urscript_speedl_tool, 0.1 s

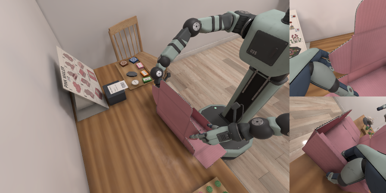R 89 696 525, -2 100 3, 53 4 -85, 16, tips 12 22 104, 18 51 106, 3 50 106, -10 51 102. L 198 576 287, -36 74 56, 85 1 53, 61, tips 12 11 103, 13 -89 104, 5 -37 62, -8 -34 55. Base. Camera 1528, -5 76 65, 100 6 0

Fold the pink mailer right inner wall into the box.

speedl(in_tool([0.005, 0.006, 0.005, -0.05, 0.04, 0.00]), a=5) # right
rq_move(220) # right
set_thumb([0.000, 0.000, 0.000]) # right
set_index([0.001, -0.033, 0.000]) # right
set_middle([0.000, -0.017, 0.000]) # right
set_ring([0.000, -0.018, -0.001]) # right
speedl(in_tool([0.000, 0.000, 0.000, 0.00, 0.00, 0.00]), a=5) # left
rq_move(63) # left
set_thumb([0.000, 0.000, 0.000]) # left
set_index([0.000, 0.000, 0.000]) # left
set_middle([0.000, 0.000, 0.000]) # left
set_ring([0.000, 0.000, 0.000]) # left
set_base([0.000, 0.000, 0.00])
